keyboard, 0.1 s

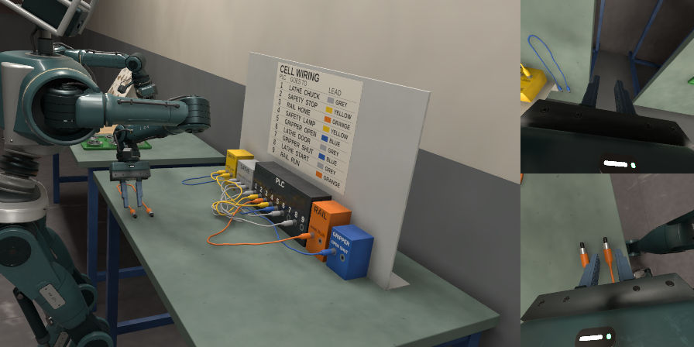R -315 538 1314, 24 86 -45, -89 1 -45, 28. L -379 377 1828, 29 95 15, -47 1 88, 28. Base. Camera 572, 3 29 96, 99 -11 0

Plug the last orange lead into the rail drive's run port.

R> d1 f6 s2
